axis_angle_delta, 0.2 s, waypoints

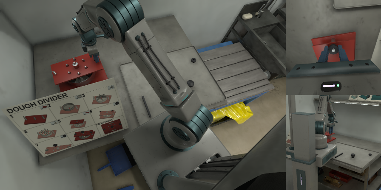R 624 148 113, 0 0 -100, -98 19 0, 29. Base. Camera 18 224 809, 36 -24 -90, -51 -86 2

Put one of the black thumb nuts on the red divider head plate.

position: 0.0 0.1 -0.1; rotation: 0.00 0.00 -1.00 23.5; gripper: 1.9
base: 0.0 0.0 0.0
